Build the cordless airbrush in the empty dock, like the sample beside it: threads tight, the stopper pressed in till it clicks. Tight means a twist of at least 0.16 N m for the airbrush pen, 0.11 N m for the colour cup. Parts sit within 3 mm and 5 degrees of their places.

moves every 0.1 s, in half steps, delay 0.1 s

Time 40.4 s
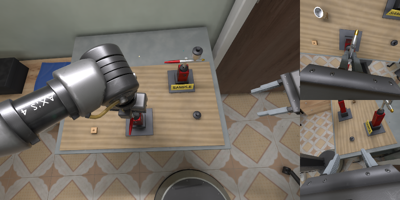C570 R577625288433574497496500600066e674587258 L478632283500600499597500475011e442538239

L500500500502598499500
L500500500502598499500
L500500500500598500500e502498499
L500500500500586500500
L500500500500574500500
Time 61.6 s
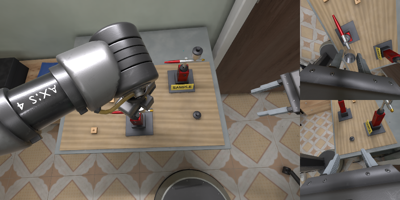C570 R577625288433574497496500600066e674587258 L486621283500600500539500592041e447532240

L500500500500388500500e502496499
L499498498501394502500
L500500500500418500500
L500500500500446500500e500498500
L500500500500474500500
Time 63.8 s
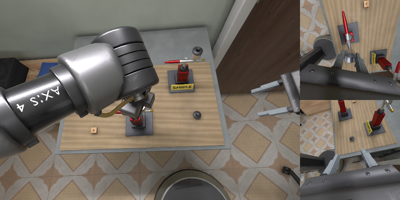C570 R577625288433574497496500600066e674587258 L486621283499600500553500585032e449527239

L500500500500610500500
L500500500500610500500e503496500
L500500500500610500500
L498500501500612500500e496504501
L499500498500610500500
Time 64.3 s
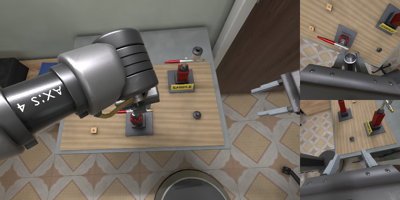C570 R577625288433574497496500600066e674587257 L486621283500600500599500514032e451525238

L500500500500610500500e498504501
L500500500500610500500
L500500500500612500500
L500500500500612500500e500502500
L500500500500610500500
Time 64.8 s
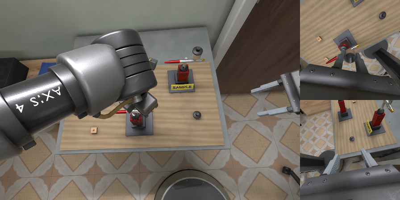C570 R577625288433574497496500600066e674587258 L486621283500600500558500419032e451525238

L498500501500610500500e497506502
L500500500500612500500
L500500500500610500500e500500500
L500500500500610500500e497504500
L500500500500608500500
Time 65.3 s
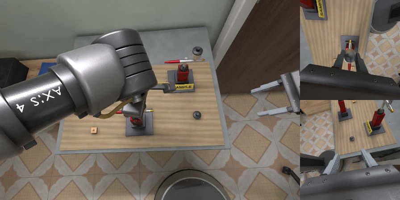C570 R577625288433574497496500600066e674587258 L486621283500600500466500406032e451525238

L500500500500584500500
L500500500500554500515
L500500500501528502509
hold
hold
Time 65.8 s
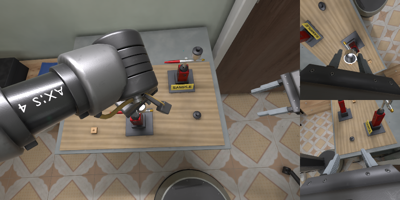C570 R577625288433574497496500600066e674587258 L486621283499600500428500430041e452524238

L500500500500492500500
L500500500500456500500
L500500500500416500500
L499500498502394499500
L499500498502390499500
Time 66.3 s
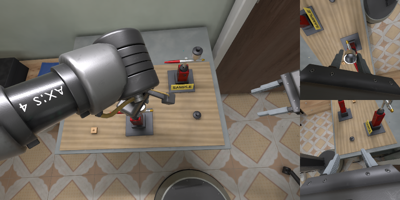C570 R577625288433574497496500600066e674587258 L486621283499600500469500405041e450527239

L500500500500390500500
L500500500500390500500
L500500500500390500500
L500500500500390500500
L500500500502388499500e492514503
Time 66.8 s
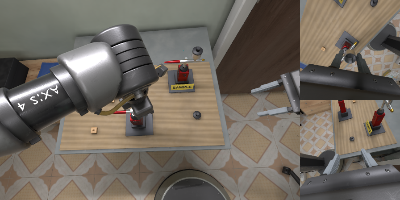C570 R577625288433574497496500600066e674587258 L486621283500600500562500421041e447532240

L502500499500390500500e500500500
L502498499500392500500e502496499
L500498500501390502500
L500500500501392502500e502496499
L500500500500390500500
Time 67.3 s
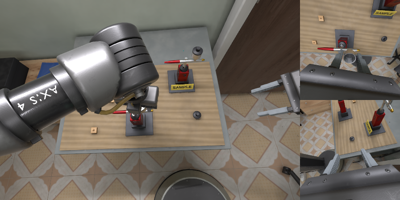C570 R577625288433574497496500600066e674587258 L486621283499600500600501507041e447533240

L500500500500390500500e500498500
L499500498500390500500e502496499
L499500498500390500500
L502500499500390500500e497504500
L500500500500390500500e502496499
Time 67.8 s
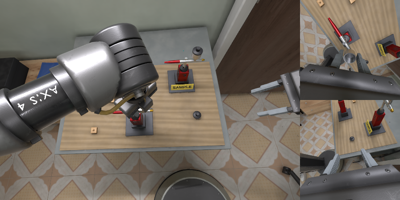C570 R577625288433574497496500600066e674587258 L486621283500600500550500586041e446533240

L500500500501392502500
L500498500501390502500e500498500
L500500500500390500500e502494499
L500500500502390499500
L500500500502396499500e499498498
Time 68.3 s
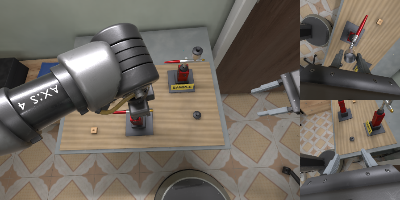C570 R577625288433574497496500600066e674587258 L486621283499600500457499590041e447533240

L499500498500418500500
L500498500500446500500
L502500499500472500500
hold
hold
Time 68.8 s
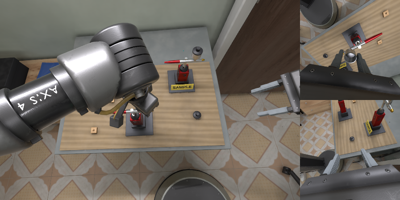C570 R577625288433574497496500600066e674587257 L486621283499600500422499563041e446533240

L500500500500502500460
Le503494498
hold
hold
hold
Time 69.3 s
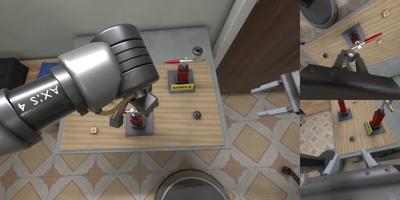C570 R577625288433574497496500600066e674587258 L486621283499600500423499564032e447532240

L499500498
hold
hold
hold
L500500500500544500500
L500500500500588500500
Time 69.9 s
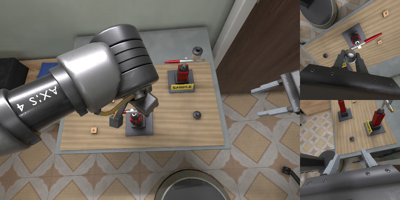C570 R577625288433574497496500600066e674587258 L486621283500600500424499565032e447532240

L500500500498612501500e510480497
L500500500500612500500
L500500500500612500500e514476495
L499500498500612500500
L500500500500612500500
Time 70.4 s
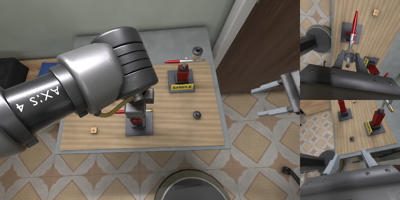C570 R577625288433574497496500600066e674587258 L486621283500600500512500599032e449528239

L500500500500610500500
L500500500500614500500e506496501
L498500501500614500500
L498500501500612500500e498504501
L500500500500612500500
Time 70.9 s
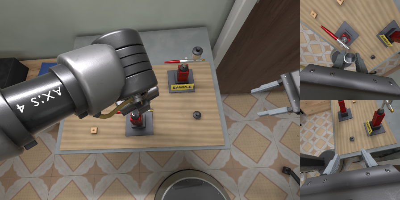C570 R577625288433574497496500600066e674587258 L486621283500600500590500544032e451525238

L500502500501612502500e497506502
L500502500501614502500
L500500500500612500500e498502501
L498500501500612500500
L498500501500614500500e500500500
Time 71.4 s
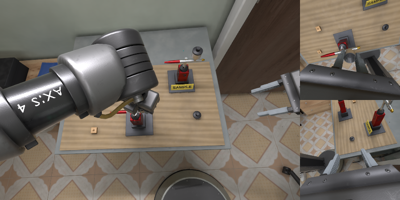C570 R577625288433574497496500600066e674587257 L486621283500600500580500440032e451525238

L500500500500612500500e496506501
L500502500500612500500
L500500500500610500500e498504501
L500500500500598500500
L500500500500578500500
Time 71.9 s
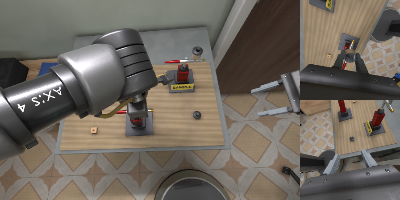C570 R577625288433574497496500600066e674587258 L486621283499600500497500400032e450526238

L500500500500558500500
L500500500500546500500
L500500500500536500500
L500500500500526500500
L500500500500516500500
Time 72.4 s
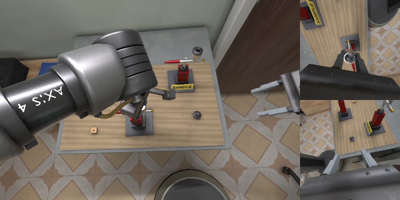C570 R577625288433574497496500600066e674587258 L486621283500600500460500408032e452524238

hold
hold
L500500500500502500514
hold
hold
hold
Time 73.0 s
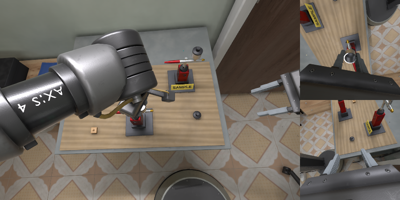C570 R577625288433574497496500600066e674587258 L486621283500600500458500409038e452524238

hold
hold
L502478499
L503456498502498499500
L512444496498482491500
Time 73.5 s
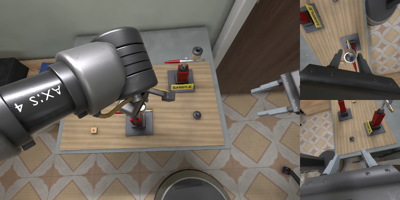C570 R577625288433574497496500600066e674587258 L486617283500600500457500410046e452521237

L525452490495460484503
L553484487493438475500
L579520484496424468500
L593548483499420466495
L597562485504422466500
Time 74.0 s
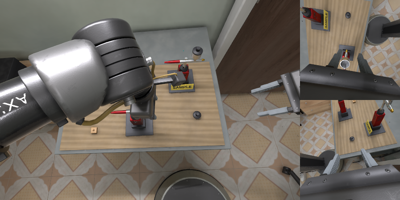C570 R577625288433574497496500600066e674587257 L501616280521598503509501400048e443529236

L596572487508428468500
L594576491512432470500e496578528
L589580494515432473500
L584580501517434477500
L581584506521434478500
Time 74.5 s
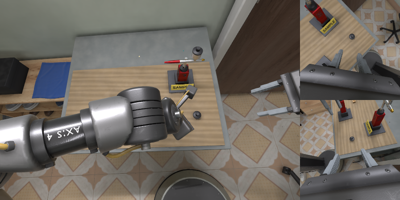C570 R577625288433574497496500600066e674587258 L522633278535590527561500421044e442545242

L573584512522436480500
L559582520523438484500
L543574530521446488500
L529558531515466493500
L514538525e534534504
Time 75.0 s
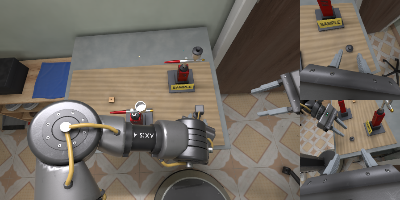C570 R578625288433574497496500600066e674587258 L538654283524577559593499463044e466569254

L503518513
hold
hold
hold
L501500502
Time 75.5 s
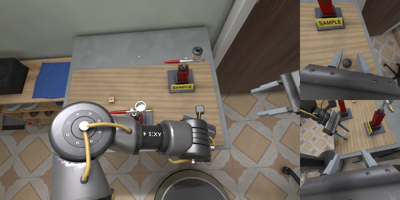C570 R577625288433574497496500600066e674587257 L538656285523577560593500464044e467571254

hold
L497496492
L491488479
L486484463
L481486446
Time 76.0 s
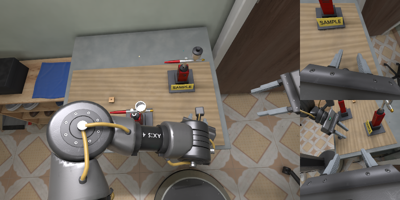C570 R577625288433574497496500600066e674587258 L537654281523577560593500464044e466569254

L480492442501498502500
L482500451
L488510469
L496516488500500500500
L500514500
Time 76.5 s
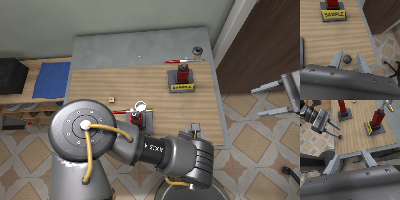C570 R577625288433574497496500600066e674587257 L533655271523576560593500464044e468569255

hold
L500502500
hold
hold
L491490485500504500500
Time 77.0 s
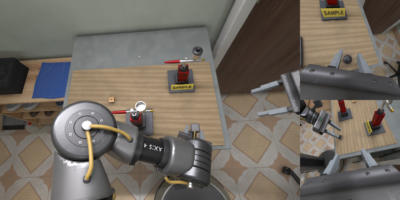C570 R577625288433574497496500600066e674587258 L533656272523576560593500464044e468570255

L483482468500510500500
L478486459500518500500
L481496462499522498500
L488510479499518498500
L498516494500514500500
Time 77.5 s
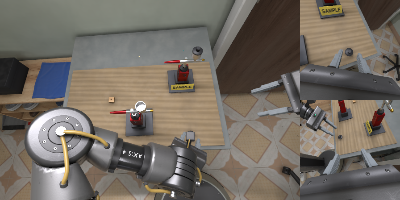C570 R577625288433574497496500600066e674587257 L529654264531577556588500452044e454573251

L502512503
L504504502
hold
hold
hold
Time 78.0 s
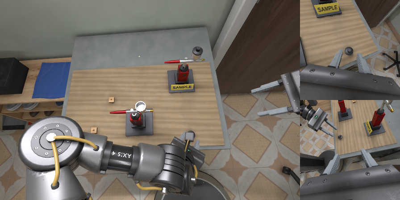C570 R578625288433574497496500600066e674587257 L530656264533577555586500449044e451577249

L503512508e497510500
L508524517499500498484e492522493
L511532524e493534491
L512534526500500500500e497540492
L513528520
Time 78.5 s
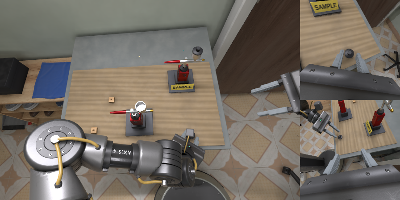C570 R577625288433574497496500600066e674587258 L531661268533577555586499449030e450581248

L508522514
L506510508
L501504502
hold
L499498498500500500472
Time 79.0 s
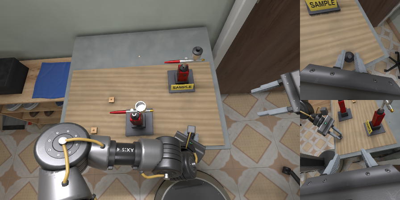C570 R577625288433574497496500600066e674587258 L533665270533577555586500449028e451586247

hold
hold
L500500500
hold
hold
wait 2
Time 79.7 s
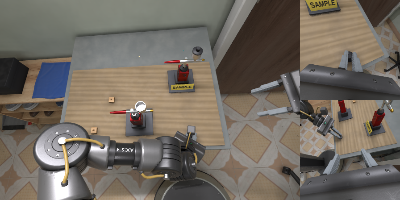C570 R577625288433574497496500600066e674587258 L533665270533577555586500449012e450586247

L498476501
L496450501500498500500
L484420505500494500500
L469404509500490500500e506388511
L452394517500488500500
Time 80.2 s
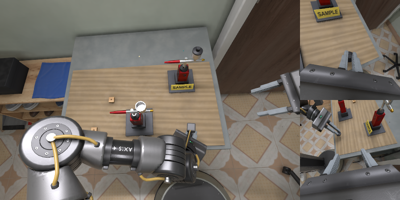C570 R577625288433574497496500600066e674587258 L530650271531576557588499452012e451571250

L442396517498486501500
L436400519498486501500
L430402521498488501500
L429406522500488500500
L426408522500486500500e441422440
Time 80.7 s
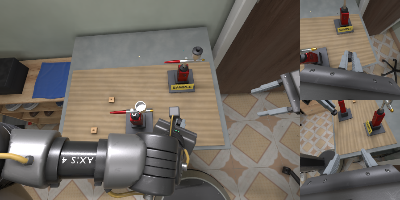C570 R577625288433574497496500600066e674587257 L514625276525577559593499462012e440546241

L422410523500486500500e444430434
L422414523500486500500
L420426524500486500500
L420438524500484500500
L430468521498484501500
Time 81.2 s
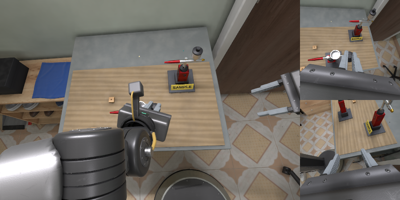C570 R577625288433574497496500600066e674587257 L495606282518577562596499473012e428534228

L447498516500486500500
L472522509501492502500
L490530503501496502500
L498520501
L500508500500498500500
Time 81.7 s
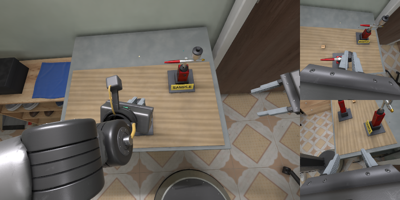C570 R577625288433574497496500600066e674587257 L486608285512577563598500481012e422536223

hold
hold
hold
L502506499
L502512499500502503500
L500516500e505502506
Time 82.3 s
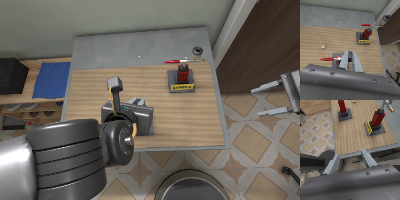C570 R577625288433574497496500600066e674587258 L486609284512577563598500482012e422537224

L500516500
L500516500
L500514500
L499514498
hold
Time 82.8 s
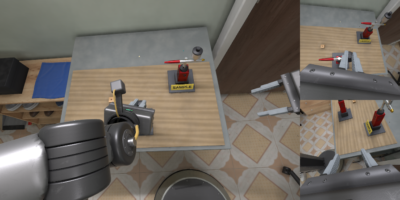C570 R577625288433574497496500600066e674587257 L486611285512576563598501481012e423538225

hold
L497506500
L497500500
L498494501
L500490500
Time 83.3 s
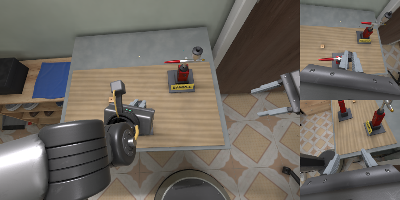C570 R577625288433574497496500600066e674587257 L486611285512577563598500481012e423538224

L500488500
hold
hold
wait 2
L502504499
L502508499
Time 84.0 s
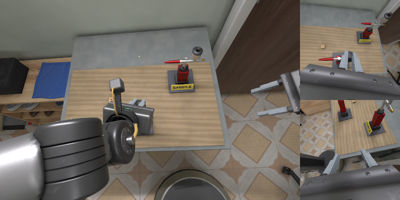C570 R577625288433574497496500600066e674587257 L486610285512577562598500481012e423537224

hold
L499502498
hold
hold
hold
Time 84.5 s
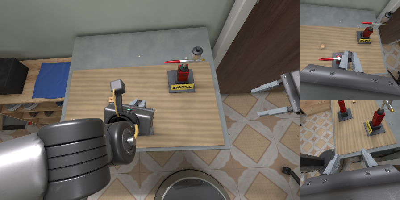C570 R577625288433574497496500600066e674587257 L486611285512577563598501481012e422538225

L500500500500500500527
hold
hold
hold
hold
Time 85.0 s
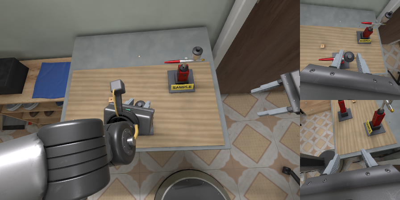C570 R577625288433574497496500600066e674587257 L486611285512577563598501481039e422538225

hold
L500488497
L498466491
L498442484
L497422477
L496414475e503436458
L496414475
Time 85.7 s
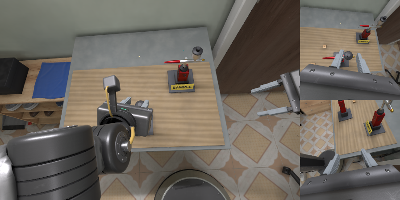C570 R577625288433574497496500600066e674587257 L486599281512577563598500481039e422528218

L497426477
L497446482
L497470490
L498488497
L500496500
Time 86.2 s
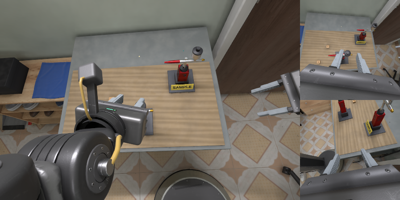C570 R577625288433574497496500600066e674587257 L485585277512577563598501481039e421520211

hold
hold
hold
hold
hold
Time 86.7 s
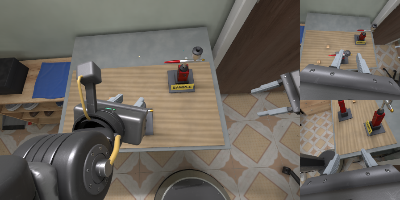C570 R577625288433574497496500600066e674587257 L485584277512577563598501481039e422520211

hold
hold
hold
